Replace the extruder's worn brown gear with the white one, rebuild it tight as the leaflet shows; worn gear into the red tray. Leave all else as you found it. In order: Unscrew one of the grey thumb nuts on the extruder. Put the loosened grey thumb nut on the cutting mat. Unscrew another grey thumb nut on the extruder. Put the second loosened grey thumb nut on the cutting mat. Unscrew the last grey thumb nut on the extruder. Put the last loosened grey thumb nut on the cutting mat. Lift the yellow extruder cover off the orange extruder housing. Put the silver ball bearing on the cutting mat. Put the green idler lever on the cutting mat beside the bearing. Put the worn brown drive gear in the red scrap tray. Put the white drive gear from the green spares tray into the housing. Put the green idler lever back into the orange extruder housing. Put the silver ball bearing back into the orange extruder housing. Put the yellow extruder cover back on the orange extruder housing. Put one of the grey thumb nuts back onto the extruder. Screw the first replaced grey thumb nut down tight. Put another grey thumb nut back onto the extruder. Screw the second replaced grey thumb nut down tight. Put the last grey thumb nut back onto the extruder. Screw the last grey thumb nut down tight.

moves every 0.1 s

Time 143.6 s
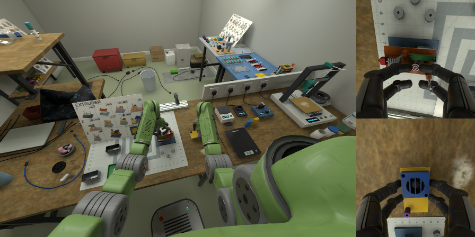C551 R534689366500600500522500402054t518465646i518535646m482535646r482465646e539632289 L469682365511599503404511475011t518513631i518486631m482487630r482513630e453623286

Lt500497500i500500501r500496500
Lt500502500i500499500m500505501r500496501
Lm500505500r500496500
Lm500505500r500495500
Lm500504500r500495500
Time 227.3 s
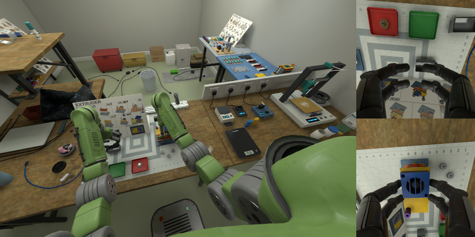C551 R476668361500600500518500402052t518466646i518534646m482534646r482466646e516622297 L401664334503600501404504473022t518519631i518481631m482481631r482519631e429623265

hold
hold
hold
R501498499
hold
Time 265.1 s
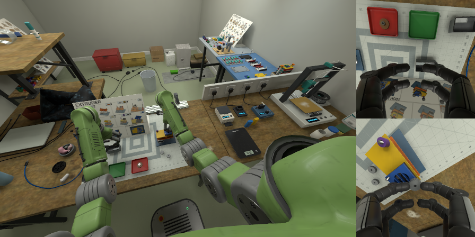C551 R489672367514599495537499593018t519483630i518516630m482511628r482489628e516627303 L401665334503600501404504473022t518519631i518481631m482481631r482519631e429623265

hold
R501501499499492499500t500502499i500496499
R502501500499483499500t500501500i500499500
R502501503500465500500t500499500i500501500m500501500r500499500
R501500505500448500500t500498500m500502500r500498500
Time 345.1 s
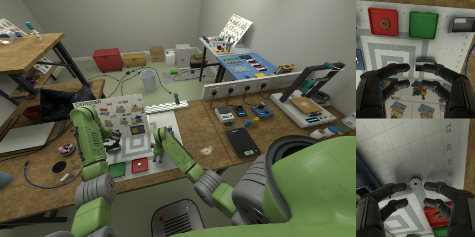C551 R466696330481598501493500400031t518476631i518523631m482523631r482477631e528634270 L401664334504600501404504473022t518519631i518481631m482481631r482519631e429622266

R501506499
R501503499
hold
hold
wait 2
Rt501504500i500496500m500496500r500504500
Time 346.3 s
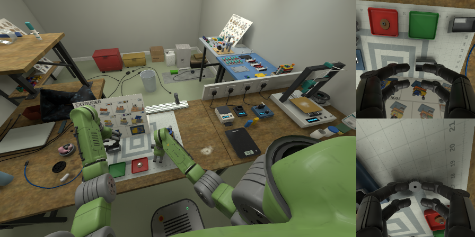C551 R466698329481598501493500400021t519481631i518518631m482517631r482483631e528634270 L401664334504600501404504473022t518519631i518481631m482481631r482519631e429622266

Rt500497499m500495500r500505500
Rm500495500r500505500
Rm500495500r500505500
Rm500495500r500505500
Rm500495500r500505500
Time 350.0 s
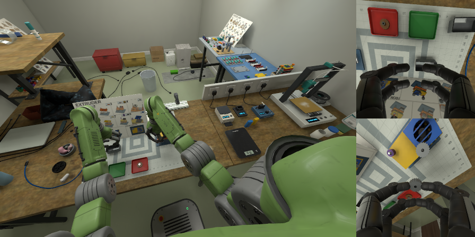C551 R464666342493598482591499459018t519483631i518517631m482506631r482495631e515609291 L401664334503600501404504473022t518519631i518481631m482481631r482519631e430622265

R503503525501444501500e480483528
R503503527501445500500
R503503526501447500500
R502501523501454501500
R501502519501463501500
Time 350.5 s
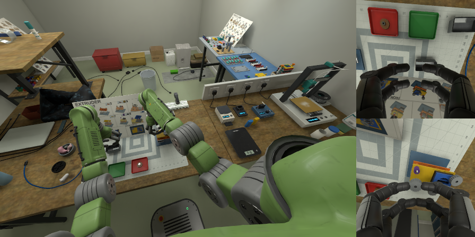C551 R466667356510598483586500551018t519483631i518517631m482506631r482495631e506597304 L401663334503600501404504473022t518519631i518481631m482481631r482519631e430622265

R501501512501476501500
R501500506501487500500
hold
hold
R501499499501500501500
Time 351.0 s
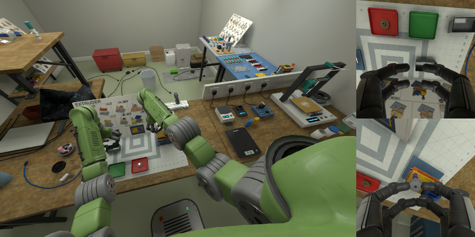C551 R466667360514598486571500570018t519483631i518517631m482506631r482495631e503595307 L401663334504600501404504473022t518519631i518481631m482481631r482519631e430622265

hold
hold
hold
R502502499
hold
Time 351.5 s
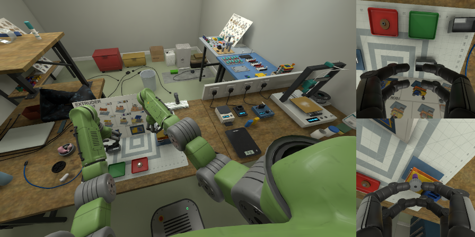C551 R466668360513598487571500570018t519483631i518517631m482506631r482495631e504596307 L401663334504600501404504473022t518519631i518481631m482481631r482519631e430622265

hold
hold
hold
R502502497
R503506496e501507500
R503508497e501511501 Le499500502
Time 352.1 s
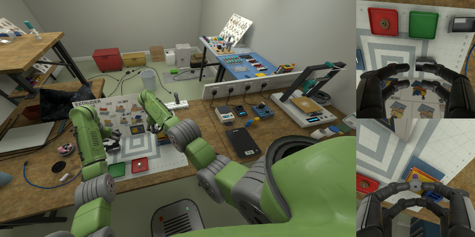C551 R466669359513598487571500570018t519483631i518517631m482506631r482495631e504597306 L401662334504600501404504473022t518519631i518481631m482481631r482519631e430621265

R503508498e500511502 Le499499502
R502505499
R501502499500500500500
R502500499
hold
hold
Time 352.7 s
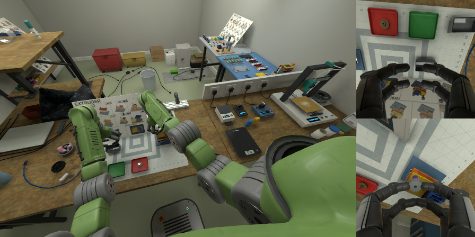C551 R466671360513598487571500570018t519483631i518517630m482506631r482495631e504599306 L401662334504600501404504473022t518519631i518481631m482481631r482519631e430621265

R502500499500496500500
R503501500500492500500
R504501501500485500500
R504502502500479500500t499508495i501489495
R504502501500481500500
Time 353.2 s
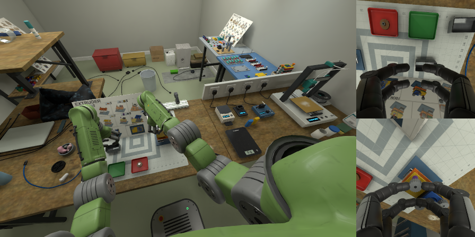C551 R467671361516598490553500585019t518483631i518518631m482506631r482495631e504598306 L401662334504600501404504473022t518519631i518481631m482481631r482519631e430621265

R503502500500487500500
R503502500500493500500
hold
hold
R502501498500506499500e499504503
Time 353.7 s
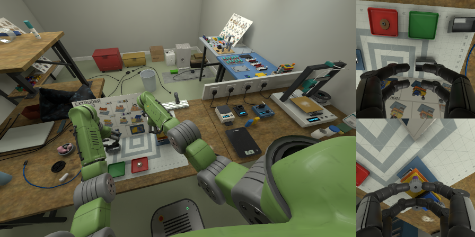C551 R467671361516598491547500588019t518483630i518518631m482506631r482495631e504598305 L401662334504600501404504473022t518519631i518481631m482481631r482519631e430621265

R501501497500515499500
R499501496500533500500
R496501495500551501500
R494501495499560500500
R493500496499561500500
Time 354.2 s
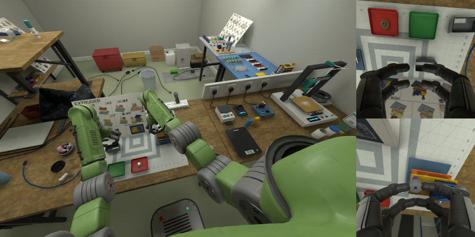C551 R464670359506598482595500531018t518483630i518517630m482506631r482495631e505602307 L401661334504600501404504473022t518519631i518481631m482481631r482519631e429620266

R493500498500561500500
R492501500500562500500
R493500502500563501500
R494500503500562501500
R495501505500562501500
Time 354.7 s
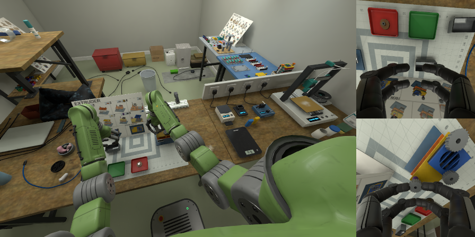C551 R459670360487598487570500429018t518483630i518518630m482506631r482495631e510613304 L401661334504600501404504473022t518519631i518481631m482481631r482519631e429620265

R496500506499562500500
R498500507499562500500
R499500507500562501500
R502500507501562501500
R503500507500562501500
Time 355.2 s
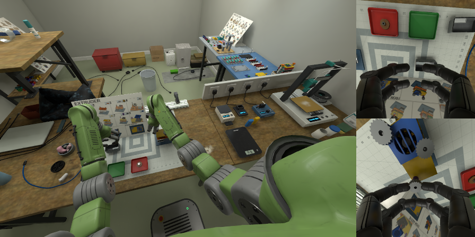C551 R458670365482598506466500406018t518483630i518517630m482506631r482495631e512623298 L401661334504600501404504473022t518519631i518481631m482481631r482519631e429620265

R505501507500562500500
R507500505500561500500
R508500504500561500500
R509500502500562500500
R509500500500562500500
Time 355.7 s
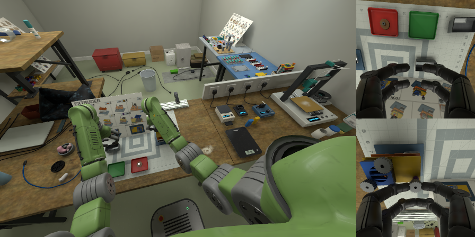C551 R462670368498598518401500489018t518483630i518517630m482506631r482495631e510626296 L401661334504600501404504473022t518519631i518481631m482481631r482519631e429620265

R510500499501561500500
R509500497501561500500
R509500495500561500500
R508500493500561500500t501507497i499488495
R506500492500561500500
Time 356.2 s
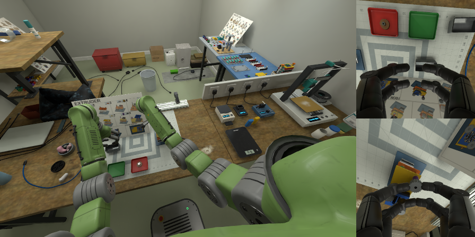C551 R467671366516598511445500584018t518483630i518517630m482506631r482495631e506623299 L401661334504600501404504473022t518519631i518481631m482481631r482519631e430620265

R504500491500561500500i499488495
R503500491500558500500
R502500494500537500500
hold
R501500499500502500500
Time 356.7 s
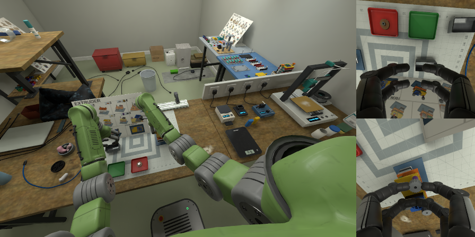C551 R468671363519598499509500600018t519483630i518517630m482506631r482495631e504620304 L401661334504600501404504473022t518519631i518481631m482481631r482519631e430620266

hold
hold
R501499500500493500500t500506498i499491497m500491495r500509495
R501498501500488500500t500502499i500497499m500497498r500503498
R501497501500490500500t500499500i500501500m500501500r500499500
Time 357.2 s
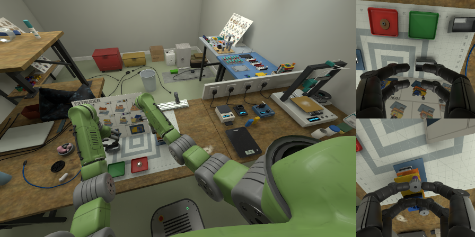C551 R468670363519598500499500600020t519482631i518518631m482506631r482494631e504620303 L401661334504600501404504473022t518519631i518481631m482481631r482519631e430620265

R501497500t500499500
R501496499500498500500t500498500i500501500m500502500r500498500
R501496499500495500500t500498499i500502499m500502499r500498499
R500497502500475501500t500495499i500505499m500507499r500493499
R500498506500452501500t500494499i500508499m500514499r500486499
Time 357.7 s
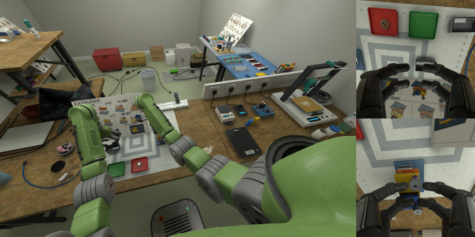C551 R467669364518598505473500596028t519478630i518522630m482511631r482489631e504620302 L401661334504600501404504473022t518519631i518481631m482481631r482519631e430620265

R498499507500441501500t500497500i500506500r500487500
R496499506500439500500t500501500i500502500
R494499504499439500500i500498500
R493500503499439500500i500496500
R493500502499438501500
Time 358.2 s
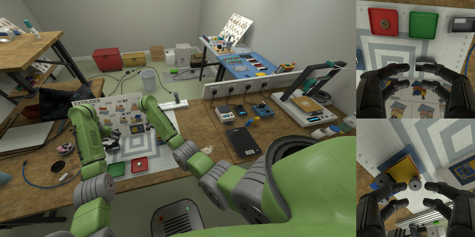C551 R464669368504599517402500519030t519477630i518524630m482522630r482478631e508624298 L401661334504600501404504473022t518519631i518481631m482481631r482519631e430620265

R493499500499438501500
R493499497500439500500
R493499495500439500500
R494499493499439500500
R495500492499438499500
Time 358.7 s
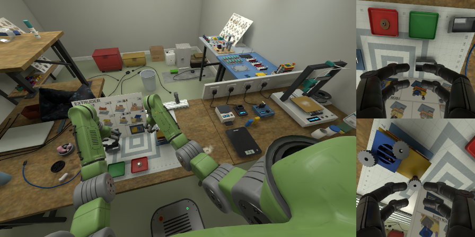C551 R459669366488599509440500420029t519477630i518522630m482522630r482478631e511624298 L401661334504600501404504473022t518519631i518481631m482481631r482519631e429620265

R497500492500438499500
R499499491500439500500
R501499490500439500500
R503499490500438499500
R505499491501438499500
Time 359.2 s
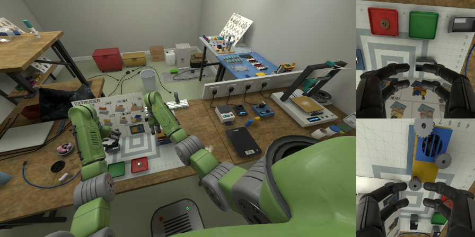C551 R459669361488599493546500411029t519477630i518522630m482522630r482478631e510618301 L401661334504600501404504473022t518519631i518481631m482481631r482519631e429620265

R506499493501439500500
R508500494500439500500
R509499495501438499500
R509499497501438500500
R509499498501438500500
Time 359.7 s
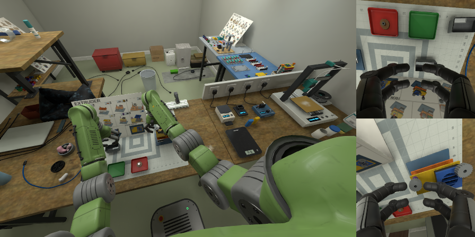C551 R463669359500599487600500503029t519477630i518522630m482522630r482478631e508610303 L401661334504600501404504473022t518519631i518481631m482481631r482519631e430620265

R510499501501438500500
R510500502501439500500
R508500504501439500500
R507500505501443500500
R504500503500463501500
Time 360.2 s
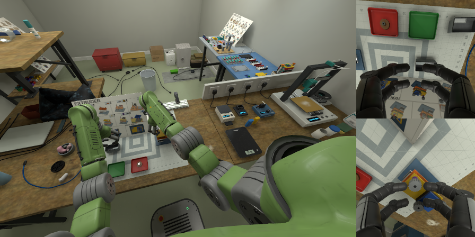C551 R467670361510599495547500588029t519477630i518522630m482522630r482478631e507604302 L401661334504600501404504473022t518519631i518481631m482481631r482519631e430620265

hold
R501500499500498500500
R501499499
Rt500502500i500498500m500497500r500503499
Rt500505500i500496500m500495500r500505499
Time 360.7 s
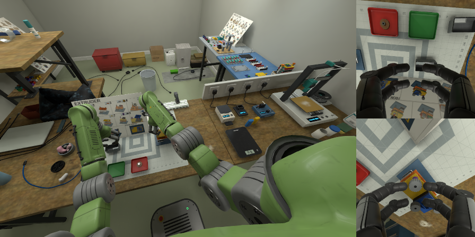C551 R467670361510599495542500591027t519478630i518521630m482521630r482479630e507604302 L401661334504600501404504473022t518519631i518481631m482481631r482519631e430620265

Rr500505500
R501499499500501500500i500496500m500495500r500505500
Rt500498500i500496500m500496500r500504500
R501499499500501500500t500499499i500498499m500498499r500501499
R501500499500502500500t500502499i500495498m500496498r500504498
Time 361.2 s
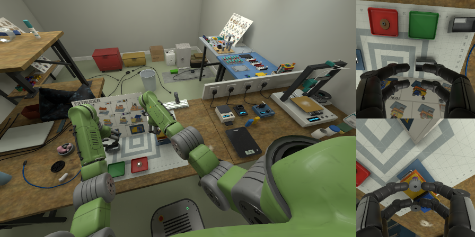C551 R467670361510599495544500590022t519480630i518518630m482515630r482485630e507604302 L401661334504600501404504473022t518519631i518481631m482481631r482519631e429620265

R501500498500506500500t500505497i500492496m500494496r500506496
R500499497500514500500t500505498m500494497r500506497
R498499494500533500500t500507498i500490496m500493497r500507498
R496499493500551500500
R494499494500559500500i500488495m500496499r500504499
